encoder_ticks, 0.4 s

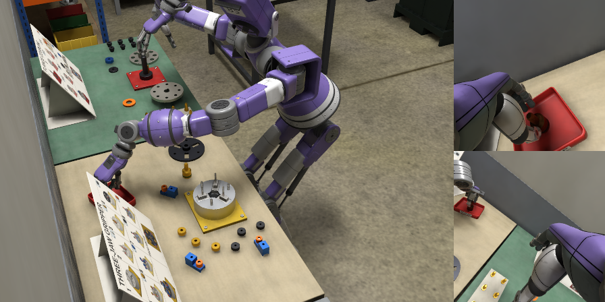R joints 133 48 -52 125 -94 115 -109, 422 -156 331, 0 0 -100, 100 0 0, 96, tips 15 -12 123, 21 106 124, 4 106 125, -13 107 122. L joints 122 24 -103 55 66 -58 60, 740 185 60, 1 0 -100, -96 -29 0, 36, tips 15 -22 124, 24 -72 126, 6 -72 125, -10 -41 65. Torso joints 358. Base. Camera 888 1447 1211, -32 -70 -64, -90 43 -2
3560,2594,1457,3470,980,3351,803,96,15,-12,123,21,106,124,4,106,125,-13,107,122,3440,2317,880,2678,2796,1393,2729,36,15,-22,124,24,-72,126,6,-72,125,-10,-41,65,358,0,0,2048

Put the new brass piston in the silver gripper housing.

3560,2593,1456,3471,980,3352,804,96,15,-12,123,21,106,124,4,106,125,-13,107,122,3477,2361,892,2766,2796,1353,2734,36,15,-21,124,23,-73,126,6,-72,125,-10,-41,66,358,0,0,2048
